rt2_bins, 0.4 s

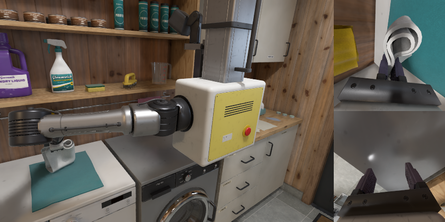R 418 -207 132, 12 17 -98, 82 -58 0, 71. L 565 515 158, 68 0 -74, -74 1 -68, 10. Base. Camera -469 577 653, 77 -55 -31, -57 -82 4

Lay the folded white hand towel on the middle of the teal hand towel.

0 128 128 128 128 128 128 62 93 129 96 128 129 128 255 128 128 128
